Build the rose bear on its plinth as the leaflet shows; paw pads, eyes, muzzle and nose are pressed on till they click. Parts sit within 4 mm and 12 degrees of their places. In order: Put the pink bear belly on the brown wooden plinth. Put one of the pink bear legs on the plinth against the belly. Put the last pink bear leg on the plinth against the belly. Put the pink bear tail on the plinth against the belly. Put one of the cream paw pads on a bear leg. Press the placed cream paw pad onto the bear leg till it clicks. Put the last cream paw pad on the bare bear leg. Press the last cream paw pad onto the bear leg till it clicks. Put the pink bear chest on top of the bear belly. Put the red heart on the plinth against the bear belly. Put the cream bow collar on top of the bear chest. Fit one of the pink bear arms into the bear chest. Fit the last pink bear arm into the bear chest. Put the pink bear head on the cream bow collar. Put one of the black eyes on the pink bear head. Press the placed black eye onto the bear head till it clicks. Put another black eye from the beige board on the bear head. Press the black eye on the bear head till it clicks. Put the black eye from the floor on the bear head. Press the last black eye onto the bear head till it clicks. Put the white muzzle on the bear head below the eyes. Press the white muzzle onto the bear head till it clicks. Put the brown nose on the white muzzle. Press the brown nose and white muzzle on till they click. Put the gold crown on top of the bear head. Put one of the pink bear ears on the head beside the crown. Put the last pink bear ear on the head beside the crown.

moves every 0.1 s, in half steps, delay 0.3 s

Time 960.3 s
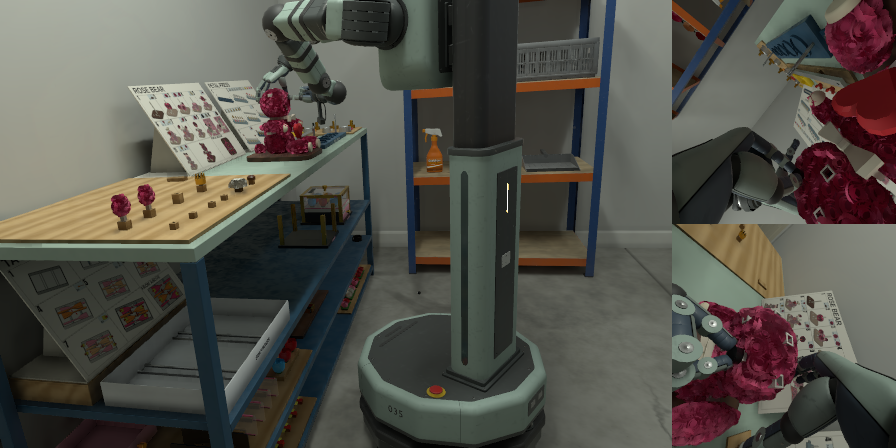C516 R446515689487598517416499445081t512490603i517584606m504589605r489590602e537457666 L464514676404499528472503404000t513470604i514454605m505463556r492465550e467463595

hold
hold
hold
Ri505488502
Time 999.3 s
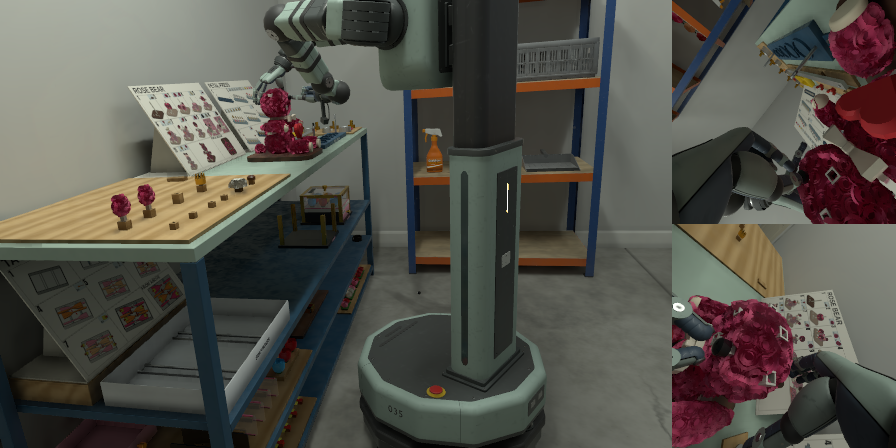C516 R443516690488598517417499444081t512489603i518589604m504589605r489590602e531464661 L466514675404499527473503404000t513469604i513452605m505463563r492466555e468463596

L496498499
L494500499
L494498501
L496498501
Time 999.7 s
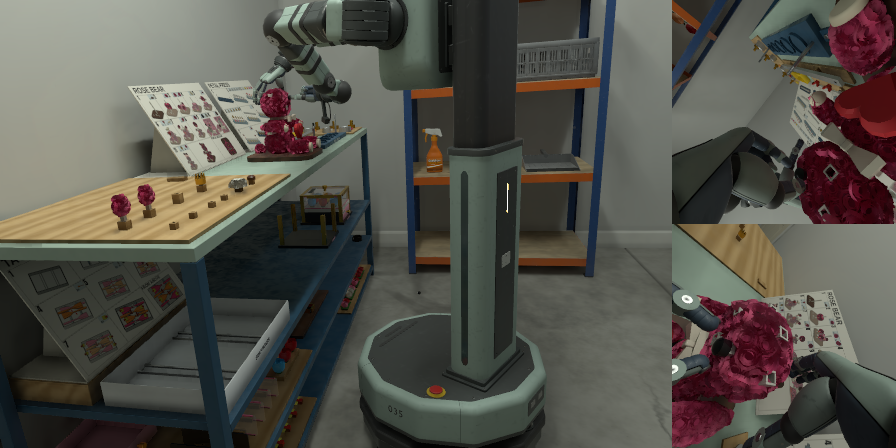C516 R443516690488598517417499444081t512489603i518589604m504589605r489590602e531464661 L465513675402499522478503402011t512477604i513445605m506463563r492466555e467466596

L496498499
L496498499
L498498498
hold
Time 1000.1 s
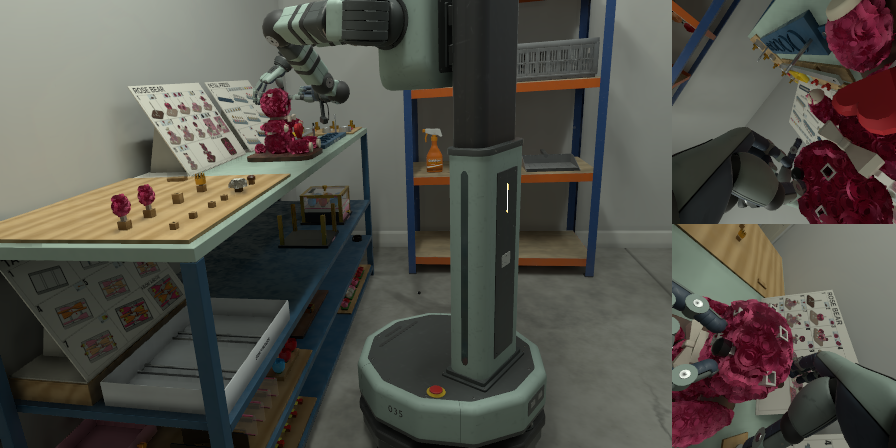C516 R443516690488598517417499444081t512489603i518589604m504589605r489590602e531464661 L464513676402499522478503402012t512478604i512444605m506463563r492466555e467466595

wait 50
L500500500t500499500
L498500500t500495500i500504500
hold
Lt500495500i500504500
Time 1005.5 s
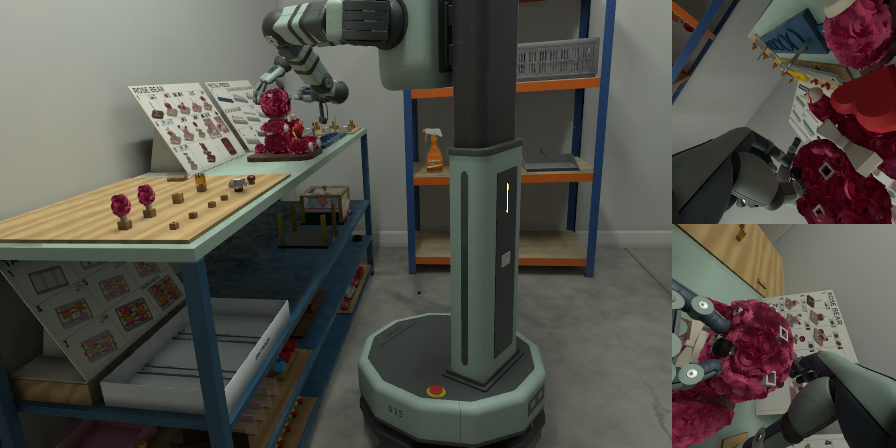C516 R443516690488598517417499444081t512489603i518589604m504589605r489590602e531464661 L463513676402499522478503402012t512478604i512444605m506463563r492466555e467466595

Lt500496500i501505500
Lt500496500
Lt500498499i500503499
Lt500496499i500503499m500500498r500500498
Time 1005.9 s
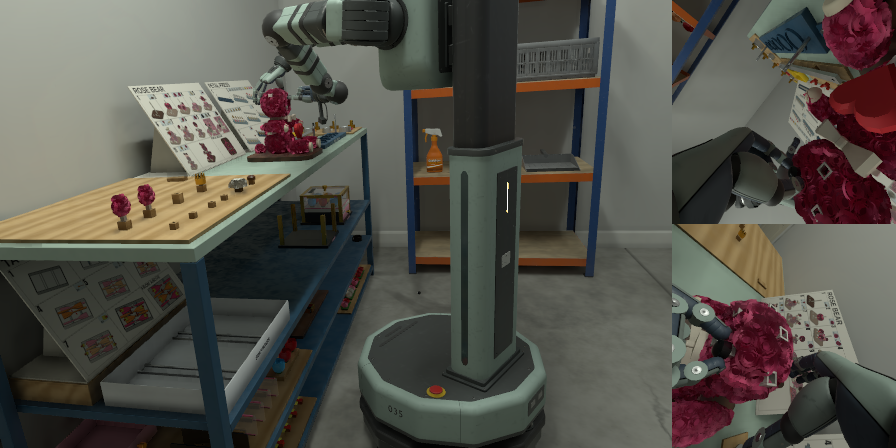C516 R443516690488598517417499444081t512489603i518589604m504589605r489590602e531464661 L463514676402499522478503402006t513473604i513447605m506463563r492466555e467467595

Lt501494498i501506498m500500497
Lr500500497
Lm500500497
hold
Lt500495499m500500498r500499498
hold
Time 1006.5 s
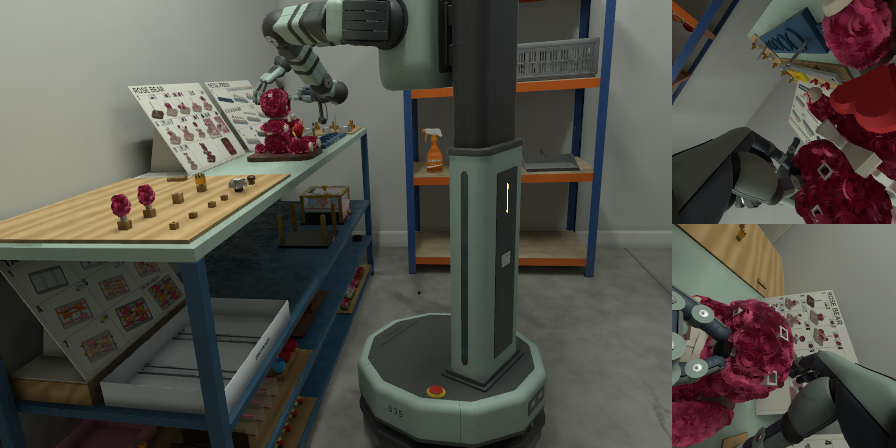C516 R443516690488598517417499444081t512489603i518589604m504589605r489590602e531464661 L463514676402499522478503402004t513472604i513448605m506463560r492466553e467466595

hold
hold
hold
hold
hold
hold
hold
hold
hold
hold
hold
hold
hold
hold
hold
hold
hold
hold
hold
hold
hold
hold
Lt501495499
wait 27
Lt502494499i500505499
hold
hold
hold
L503500497
L505500497
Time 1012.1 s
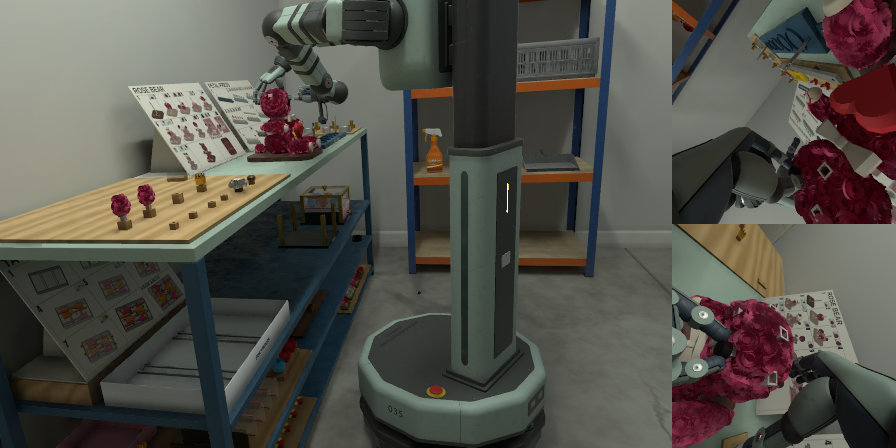C516 R443516690488598517417499444081t512489603i518589604m504589605r489590602e531464661 L463514676402499522478503402004t513472605i513448606m506463558r492465551e467467595

hold
L503498497
hold
hold
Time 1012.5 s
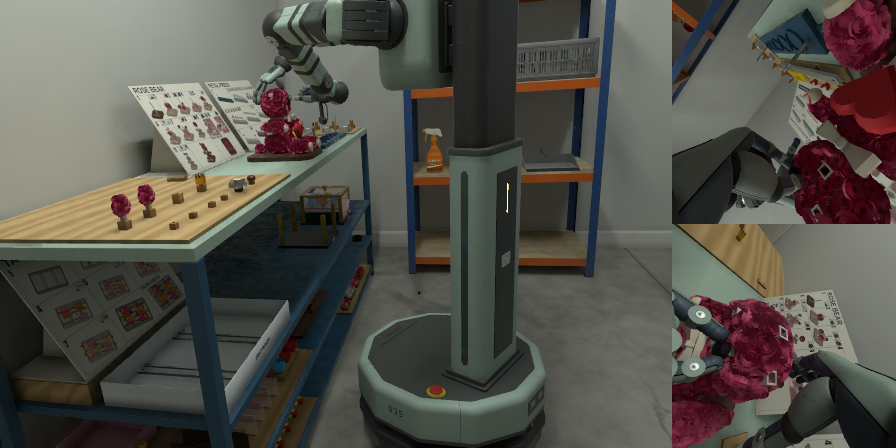C516 R443516690488598517417499444081t512489603i518589604m504589605r489590602e531464661 L463514676402499522478503402004t513472605i513448606m506463558r492465551e467467595

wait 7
Lt500495498
hold
hold
hold
hold
hold
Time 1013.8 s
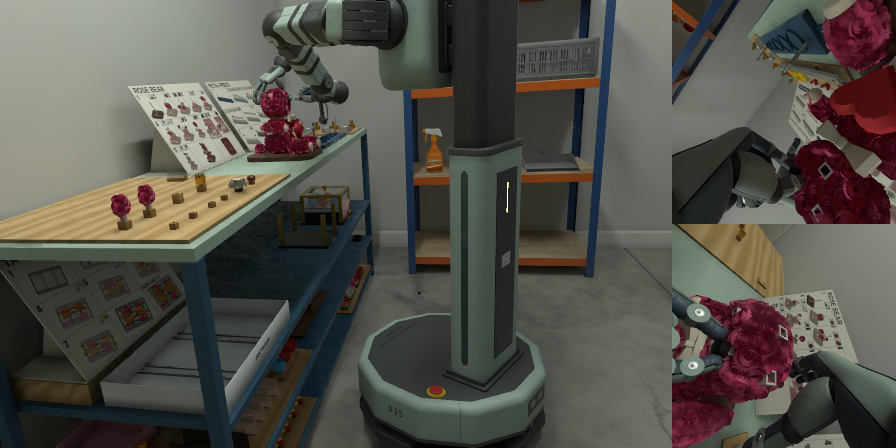C516 R443516690488598517417499444081t512489603i518589604m504589605r489590602e531464661 L463514676402499522478503402004t513472604i513448606m506463558r492465551e467466595

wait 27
Lt500496499i501506498
hold
hold
hold
hold
hold
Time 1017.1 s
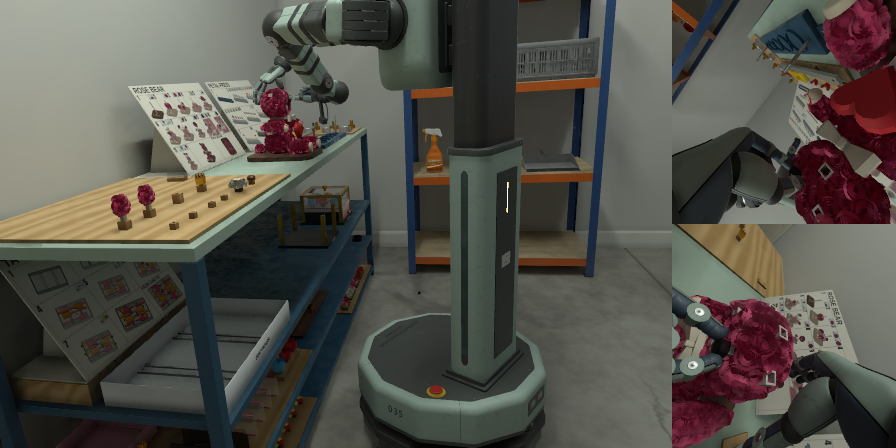C516 R443516690488598517417499444081t512489603i518589604m504589605r489590602e531464661 L463514676402499522478503402004t513472605i513449605m506463558r492465551e467466595

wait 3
L504498499
L506498499
hold
L505500497
Lt501495499
L502498498
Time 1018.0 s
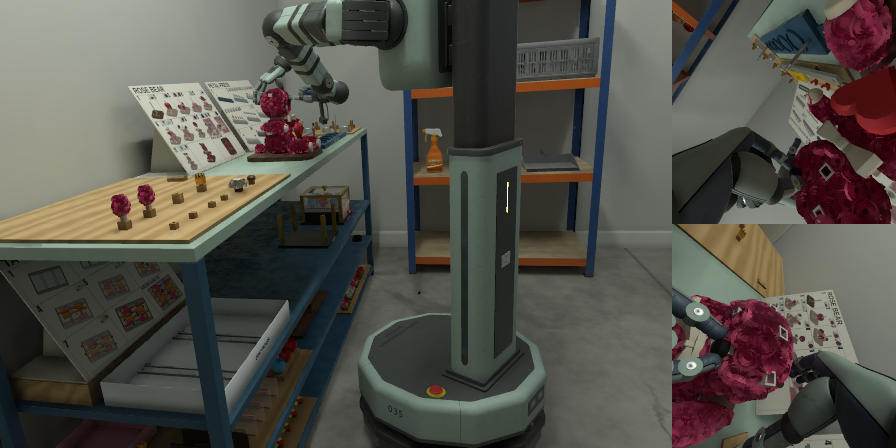C516 R443516690488598517417499444081t512489603i518589604m504589605r489590602e531464661 L464514676402499522478503402004t513473605i513449605m506463558r492465551e467467595

hold
Lt500499500i500501500
hold
hold
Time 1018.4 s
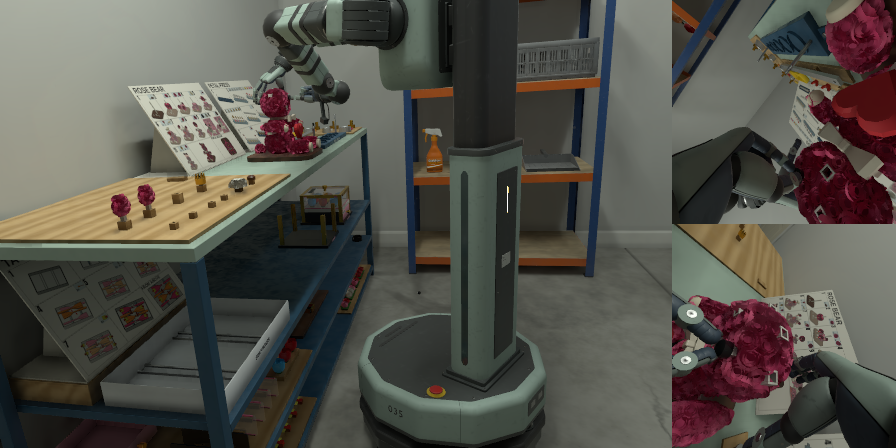C516 R443516690488598517417499444081t512489603i518589604m504589605r489590602e531464661 L464514676402499522478503402000t513468604i514453604m506463558r492465551e467467595

Lt500499500i500501500
hold
Li500502500
Lt500498500
hold
Lt500498499
Lt500498499i501503499
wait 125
R510496506 L505500495t499500500i500501500
R516494519 L513500493t499507501i499494501m500500502r500500502
R522494528 L521498491t499514501i498487501m500500504r500501504
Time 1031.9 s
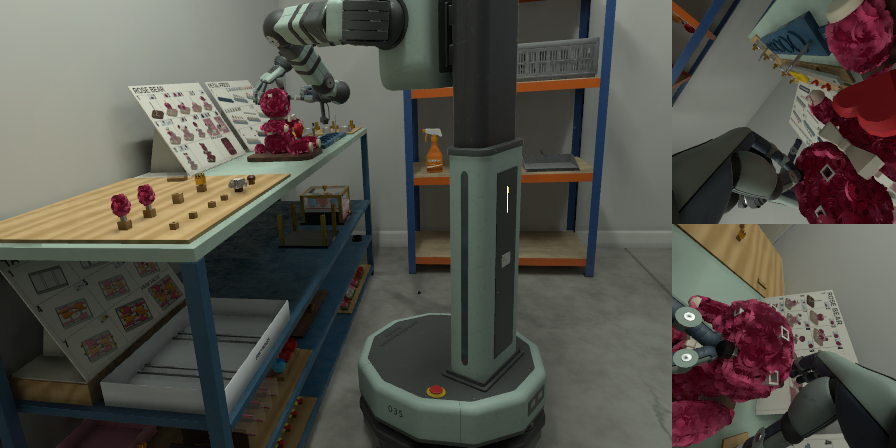C516 R443516690488598517417499444081t512489603i518589604m504589605r489590602e531464661 L464514676402499522478503402000t513466603i514455605m506463558r492465551e467467595

R532490534 L528498490t500515501i499485501m500500504r500501504
R548482534 L533502484500500498500m500500502r500501503
R565472533 L536506478499500494500m500500501
R577468526500502500500 L534512470498500490500r500500501
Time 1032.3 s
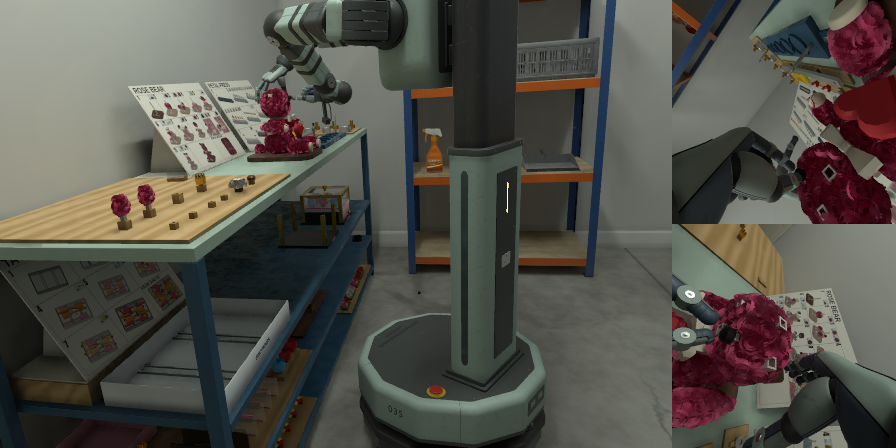C516 R445515694488598517417499444081t512489603i518589604m504589605r489590602e531467661 L466514675402499522478503402002t512471604i514450605m506463559r492466552e468467596

R583470516498504498500 L529516465497500488500
R586478502493508495500 L525518464495502489500
R588484489491512496500 L524520462495502487500
R589488485491514496500 L524520462495500487500
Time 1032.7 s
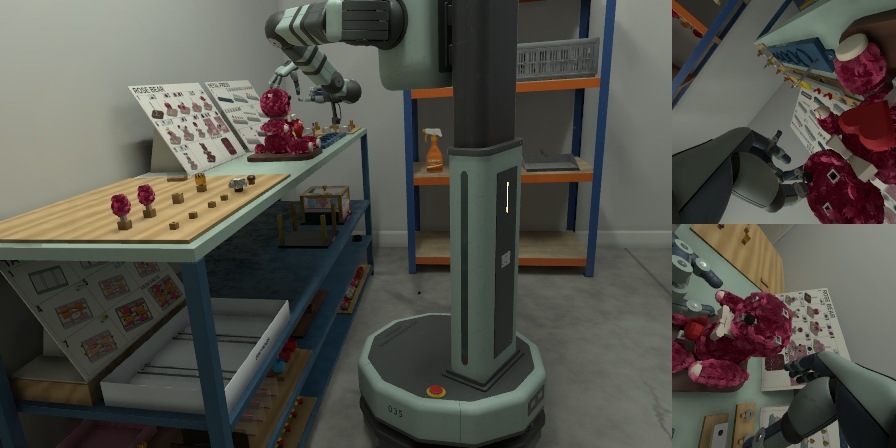C516 R458510703488598517416499445081t512489603i518589604m504589605r489590602e545453673 L474516670403503522478503402018t513481605i513439606m506463562r492467555e468468596

R586488483490514494500 L525520464495500487500
R583494478493512495500 L525520466495502487500
R582502472493510495500 L525520466497502486500
R578508462493508495500 L525518464497500486500
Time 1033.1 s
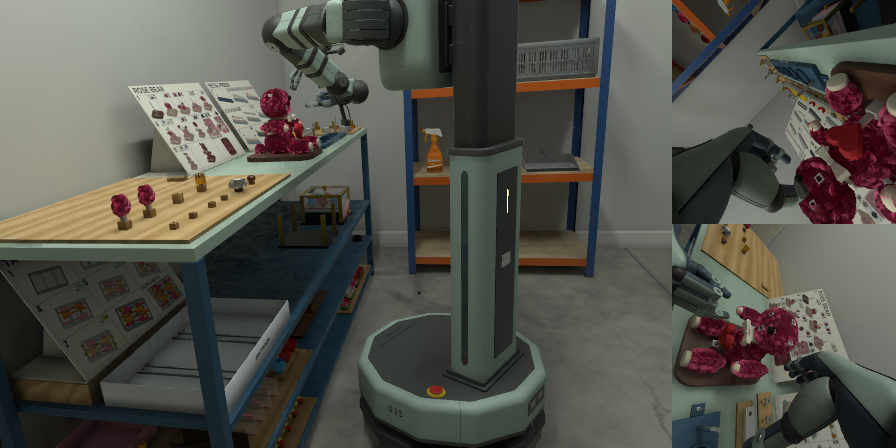C516 R477506702491599513412498453081t512489603i518589604m504589605r489590602e566442682 L479521663404514523477501403018t513482605i513439606m506463562r492466556e466470594

R574512455495508497500e574504508 L524518462495500487500
R574516455495506497500 L521516467495502489500e497510497
R575514457495506497500 L517512474498500492500
R575514457495508497500 L514508481499500494500
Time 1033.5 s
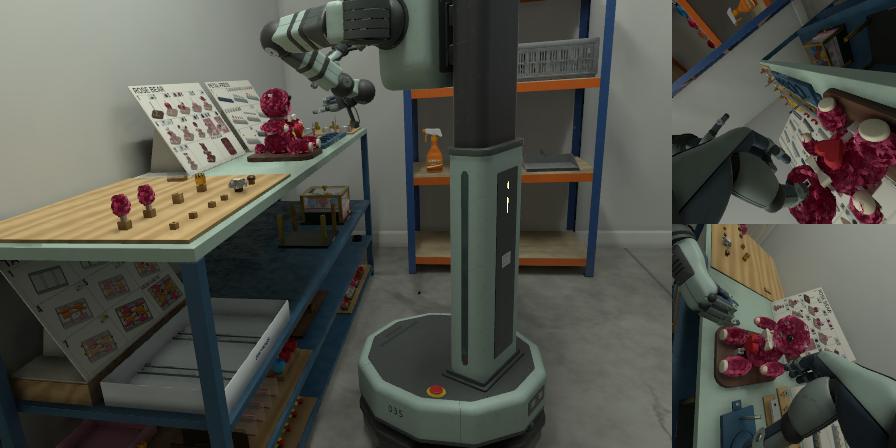C516 R496506697495600508408499460081t512489603i518589604m504589605r489590602e585438685 L485525655406525523476501403018t513482605i513439606m506463562r492466556e465474593

R575514457495508497500 L511508485497500495500
R575514457495506497500 L506506489
R575514457496506499500 L502502491500500498500
R566514463496506499500
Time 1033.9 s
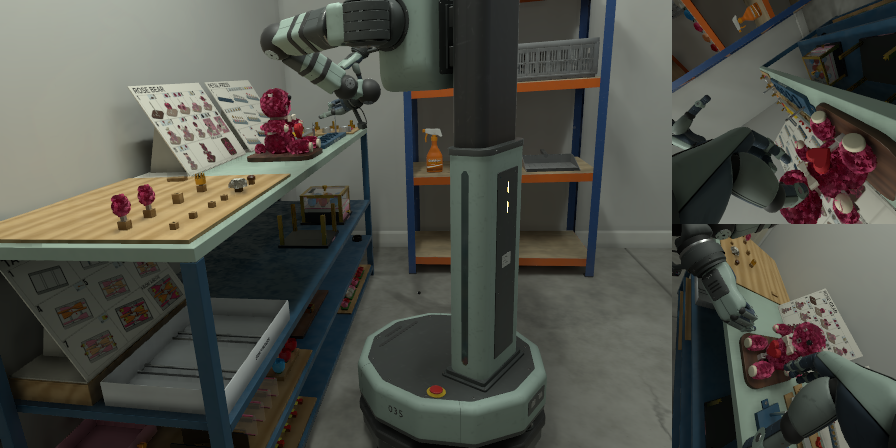C516 R512510688497600505406499466081t512489603i518589604m504589605r489590602e602440686 L490529650408532523476500403018t513482605i513439606m506463562r492466556e465475593

R552510468497504497500e548536496
R538506475497502497500 L500500498
R525504484498502498500
R518502488
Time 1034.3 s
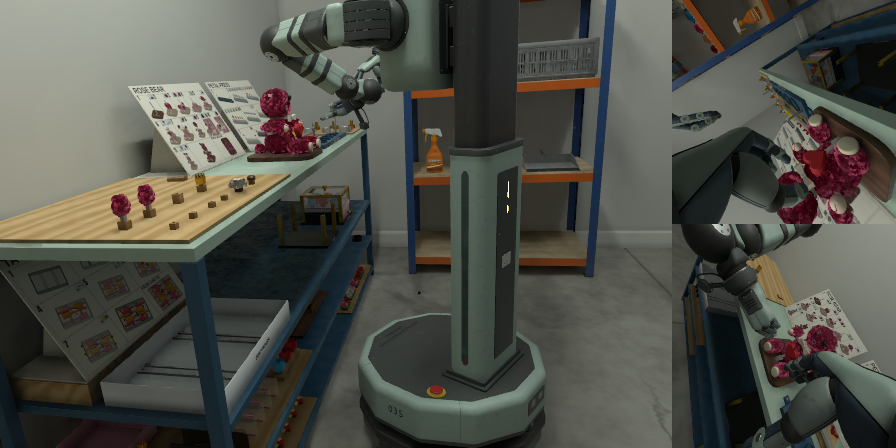C516 R529514679498600502404498470081t512489603i518589604m504589605r489590602e619447684 L491530648409534523476499403018t513482605i513439606m506463562r492466556e464476592

R512500487
R507500492
R503500495
hold
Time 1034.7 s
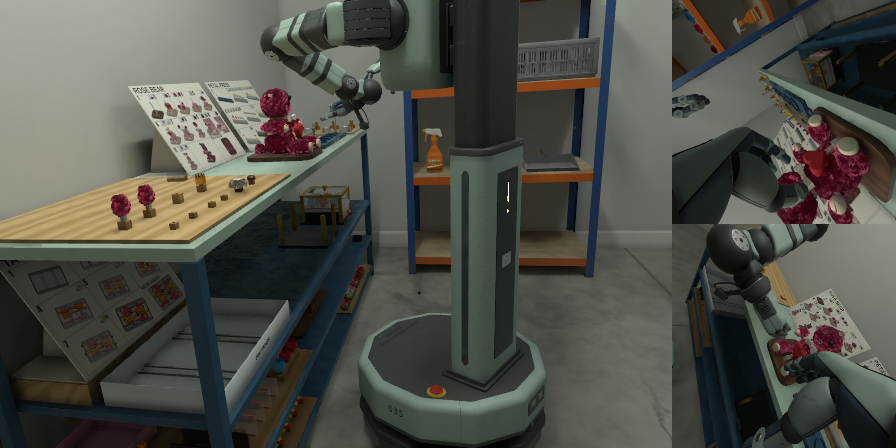C516 R535515675499600500404499472081t512489603i518589604m504589605r489590602e626452683 L491530649409534523476499403018t513482605i513439606m506463562r492466556e464476593

hold
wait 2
R498498498
R496496499
hold
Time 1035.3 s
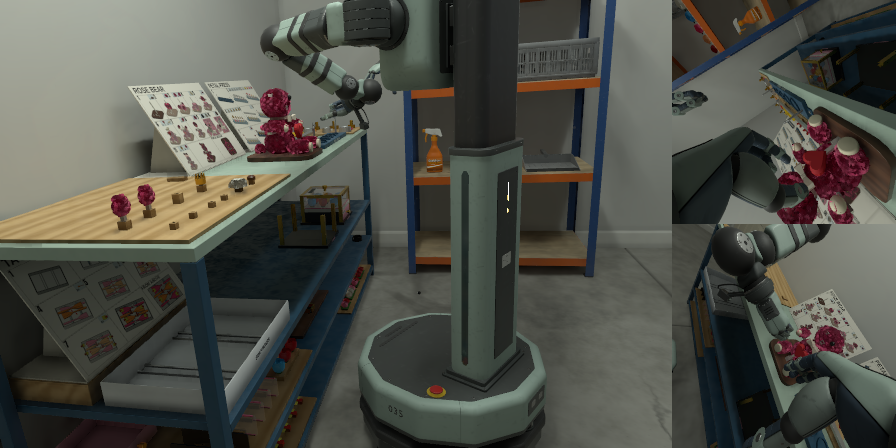C516 R536515675499600500404499472081t512489603i518589604m504589605r489590602e626453682 L491530649409534523476499403018t513482605i513439606m506463562r492466556e464476593

R499498496
hold
hold
hold
hold
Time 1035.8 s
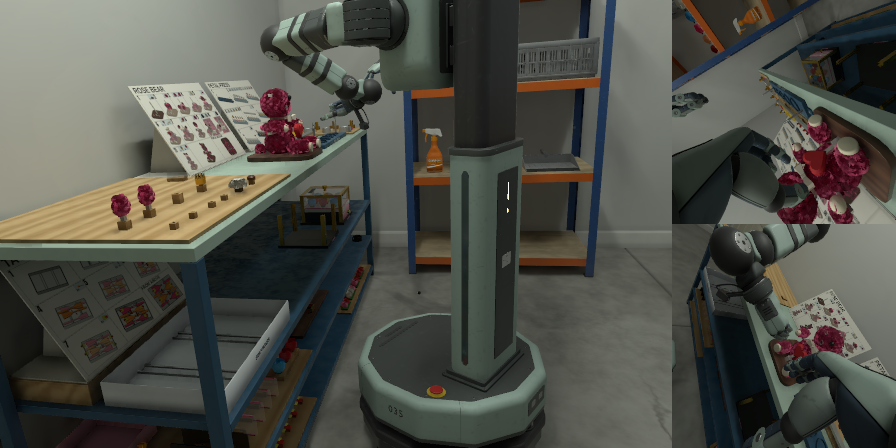C516 R536515675499600500404499472081t512489603i518589604m504589605r489590602e626452683 L491530649409534523476499403018t513482605i513439606m506463562r492466556e464476593

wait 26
B501499499
B504495494
R500500498500502500500 B508488486
B512480477
R505502505 B517473469
B521466462
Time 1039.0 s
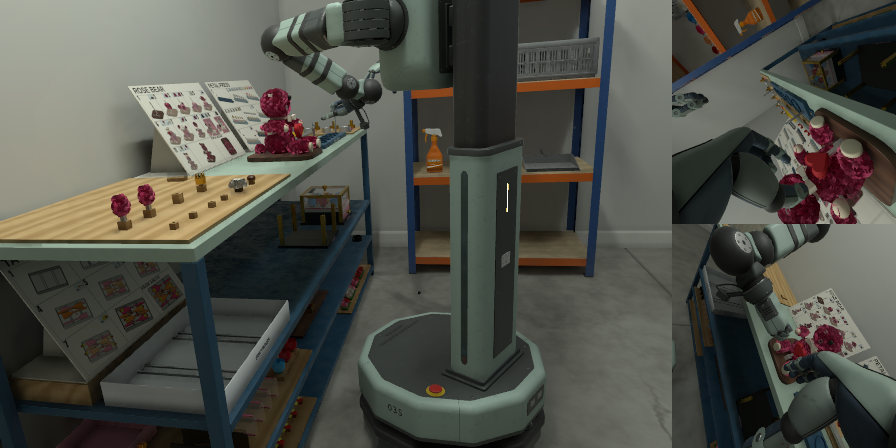C516 R537515676500600500404500473081t512489603i518589604m504589605r489590602e627452683 L492530651409534524474500403018t513482605i513439606m506463562r492466556e465476594

B524460455
B527455449
B530451444
B531447440
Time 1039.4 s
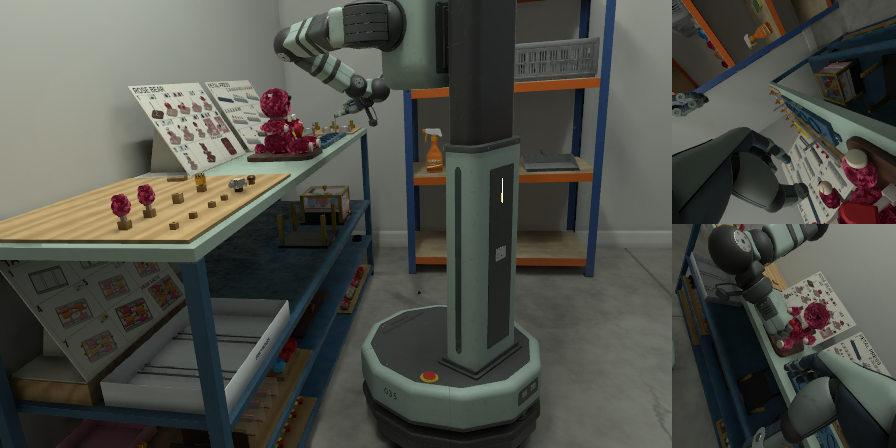C516 R552515694500600500401500484081t512489603i518589604m504589605r489590602e640452691 L504530674412534533465500406018t513482605i513439606m506463562r492466556e470476617

L502500498 B532444438
B534442435
B535441433
B534441434
